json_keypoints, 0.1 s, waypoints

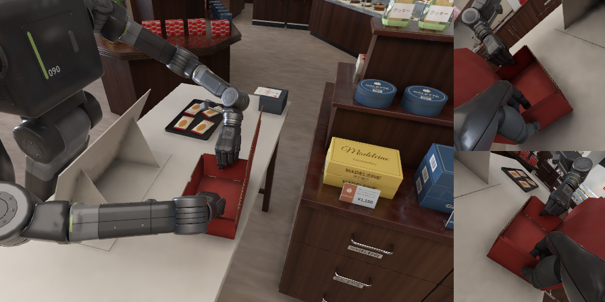R 476 -123 852, -1 11 -99, -7 99 11, 0, tips 16 37 124, 17 55 122, 7 46 61, -10 43 56, -22 42 51. L 457 106 852, 2 -8 -100, -6 99 -8, 9, tips 16 -27 124, 17 -55 122, 7 -47 62, -10 -43 57, -22 -42 51. Base. Camera 667 -560 1470, -22 75 -62, 96 29 1
{"right": {"points": [477.2, -135.4, 971.1, 477.1, -132.7, 850.7, 475.6, -112.8, 852.8], "thumb": [16.0, 37.1, 123.9], "index": [16.9, 54.9, 122.2], "middle": [6.8, 46.2, 60.7], "ring": [-10.3, 43.4, 55.9], "little": [-22.3, 41.8, 51.0]}, "left": {"points": [454.7, 116.0, 971.9, 456.4, 120.3, 851.1, 458.0, 91.7, 853.5], "thumb": [16.3, -27.2, 123.9], "index": [16.7, -55.1, 121.5], "middle": [6.7, -46.7, 61.8], "ring": [-10.0, -42.7, 56.6], "little": [-22.0, -41.6, 51.3]}, "base": [0.0, 0.0, 0.000]}

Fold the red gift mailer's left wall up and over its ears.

{"right": {"points": [474.6, -136.8, 957.1, 473.3, -133.6, 836.8, 471.8, -113.8, 839.0], "thumb": [21.3, 78.8, 99.5], "index": [22.6, 27.1, 105.6], "middle": [6.4, 44.7, 63.7], "ring": [-10.5, 42.7, 56.4], "little": [-21.9, 41.8, 51.0]}, "left": {"points": [456.2, 123.8, 960.2, 455.9, 122.8, 839.8, 457.1, 102.9, 841.6], "thumb": [18.4, -58.5, 112.0], "index": [19.8, -38.7, 114.7], "middle": [6.5, -44.8, 63.5], "ring": [-10.0, -42.7, 57.1], "little": [-21.6, -41.6, 51.6]}, "base": [0.1, 0.0, 0.000]}
